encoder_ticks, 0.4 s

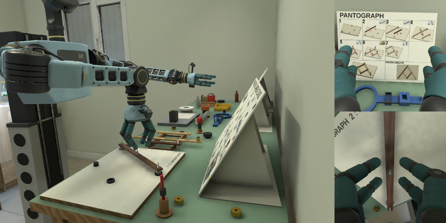R joints 82 48 -92 111 -98 85 18, 429 -166 67, -2 -1 -100, -70 -71 2, 28, tips 19 -22 131, 19 22 131, -19 22 131, -19 -22 131. L joints 28 77 -37 89 -145 -2 -46, 645 464 215, 98 -14 -13, -14 -99 0, 112, tips 19 66 131, 19 -66 131, -19 -66 131, -19 66 131. Torso joints 657. Base. Camera 701 -894 326, -22 95 -20, 98 21 -5
2977,2598,1001,3315,937,3019,2251,28,19,-22,131,19,22,131,-19,22,131,-19,-22,131,2362,2927,1629,3058,397,2023,1522,112,19,66,131,19,-66,131,-19,-66,131,-19,66,131,657,0,0,2048

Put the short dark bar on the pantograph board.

2979,2499,1004,3249,938,3022,2185,28,19,-22,131,19,23,131,-19,22,131,-19,-23,131,2366,2927,1625,3056,397,2022,1522,112,19,66,131,19,-66,131,-19,-66,131,-19,66,131,657,0,0,2048
